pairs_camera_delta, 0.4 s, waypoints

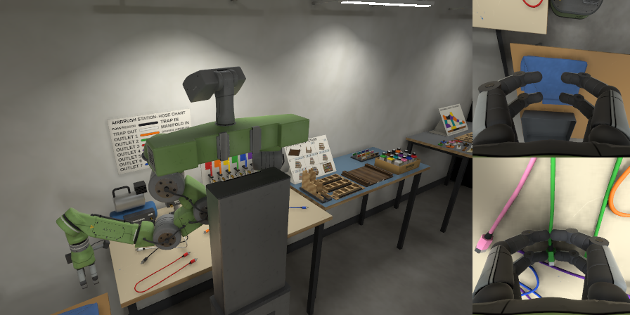R 146 358 1677, 3 92 39, -87 -17 46, 0, tips 18 -9 130, 18 6 130, -18 12 129, -18 -13 129. L -531 444 1017, 2 92 39, 54 31 -78, 26, tips 18 21 131, 18 -21 131, -18 -21 130, -18 21 131. Base. Camera 982, -3 -92 -39

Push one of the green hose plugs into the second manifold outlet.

R: position x=-15 y=+0 z=-30 rotation rx=+0.1 ry=+0.2 rz=+0.1 grip=+1 thumb thumb_x=+0 thumb_y=+16 thumb_z=-11 index index_x=+0 index_y=-24 index_z=-19 middle middle_x=+0 middle_y=-24 middle_z=-16 ring ring_x=+0 ring_y=+24 ring_z=-16 | L: position x=+0 y=+0 z=+0 rotation rx=+0.1 ry=+0.0 rz=+0.0 grip=+1 thumb thumb_x=+0 thumb_y=+1 thumb_z=+0 index index_x=+0 index_y=-1 index_z=+1 middle middle_x=+0 middle_y=+0 middle_z=+0 ring ring_x=+0 ring_y=+0 ring_z=+0 | base forward=+0 left=+0 turn_left=+0.0
